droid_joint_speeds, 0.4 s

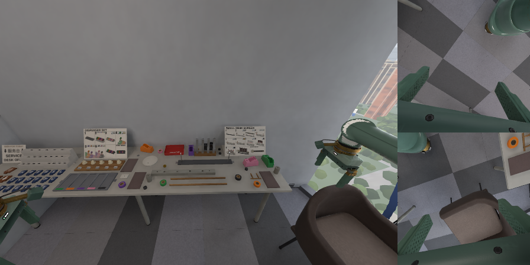R joints 59 74 -57 61 116 -108 -56, 392 -639 463, -1 0 -100, 97 -25 -1, 110. L joints 57 82 -63 112 116 -103 -13, 350 432 462, -1 0 -100, -96 -27 1, 110. Torso joints 622. Base. Head -11 31. Camera 101 -17 904, 84 -16 -51, -19 -98 0

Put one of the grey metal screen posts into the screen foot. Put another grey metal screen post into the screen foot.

[0.00, 0.00, 0.00, 0.00, 0.00, 0.00, 0.00, 0.00, 0.00, 0.00, 0.00, 0.00, 0.00, 0.00, 0.00, 0.00, 0.000, 0.027, -0.005, -0.010, 0.00, 0.00]
